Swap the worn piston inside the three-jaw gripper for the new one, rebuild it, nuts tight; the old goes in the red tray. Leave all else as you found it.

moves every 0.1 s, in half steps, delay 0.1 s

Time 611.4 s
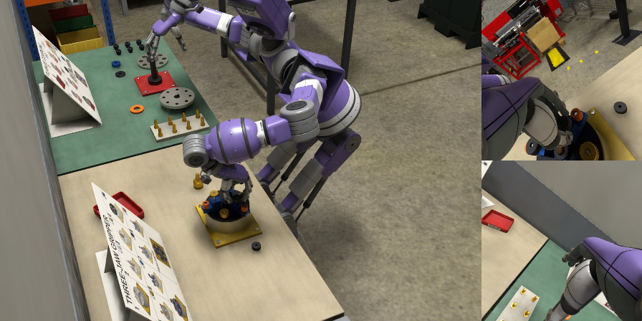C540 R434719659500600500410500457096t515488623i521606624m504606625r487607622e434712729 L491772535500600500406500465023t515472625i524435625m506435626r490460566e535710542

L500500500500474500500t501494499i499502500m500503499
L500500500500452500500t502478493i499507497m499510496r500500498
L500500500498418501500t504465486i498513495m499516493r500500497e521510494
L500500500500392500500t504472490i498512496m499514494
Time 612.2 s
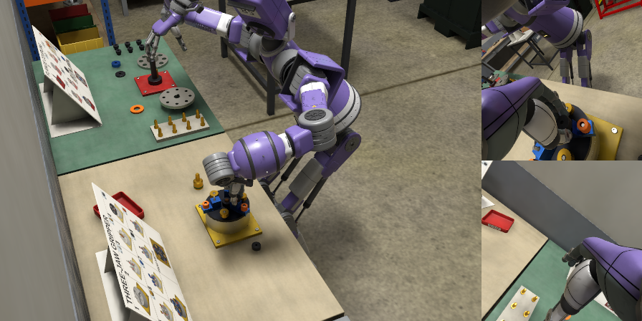C540 R434719659500600500410500457096t515488623i521606624m504606625r487607622e434712729 L491772535500600500488500401018t515469624i524436625m507436625r490460561e547715540

L501500502500378500500m498519491
L501498502500382500500r500499497
L501498502500380503500
L500500500498384501500
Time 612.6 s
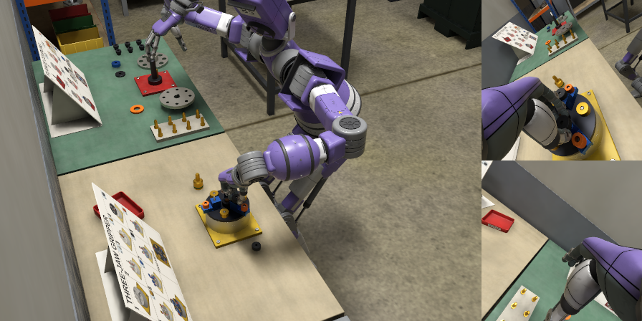C540 R434719659500600500410500457096t515488623i521606624m504606625r487607622e434712729 L492772535501600500567499426018t514469624i524436625m505437625r490459558e569723542

L500498500498388501500t506465483r500499498
L500498500500390503500
L500500500500392503500
L500500500501396502500e521514514
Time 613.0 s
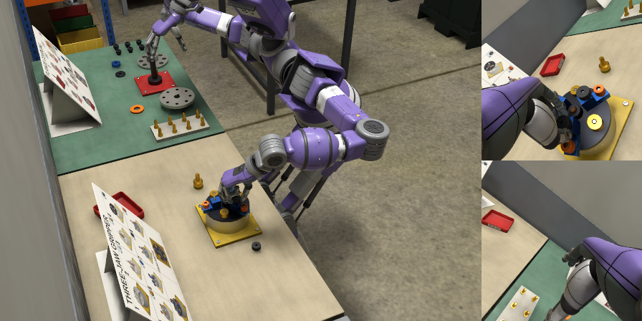C540 R434719659500600500410500457096t515488623i521606624m504606625r487607622e434712729 L492772535500600500600500497018t515469624i524436625m505437625r490458556e586731549

L498500501500398500500
L498500501500396500500
L498500501500392500500
L499500498500386500500
